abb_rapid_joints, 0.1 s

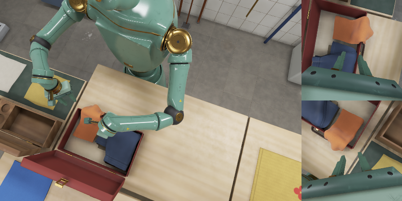R joints 65 35 -48 110 114 -127 56, 494 -141 147, 12 23 -97, 76 -65 -6, 38. L joints 68 25 -49 97 114 -122 15, 517 80 147, 2 -36 -93, -100 -8 1, 38. Torso joints 285. Base. Camera 552 346 1060, -26 -13 -96, -46 89 0
T_ROB_R: MoveAbsJ [64.9,34.6,-47.7,109.8,114.5,-127.4,55.8], vmax, fine, tool0;
T_ROB_R: g_MoveTo 38.2;
T_ROB_L: MoveAbsJ [67.6,25.0,-48.7,97.0,114.4,-121.9,14.5], vmax, fine, tool0;
T_ROB_L: g_MoveTo 37.7;
Set_torso [284.9];
Set_base [0.0,0.0,0.0];

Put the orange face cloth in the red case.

T_ROB_R: MoveAbsJ [65.8,29.7,-47.0,102.2,114.3,-129.9,44.9], vmax, fine, tool0;
T_ROB_L: MoveAbsJ [66.7,20.7,-47.2,91.1,109.8,-119.9,9.7], vmax, fine, tool0;
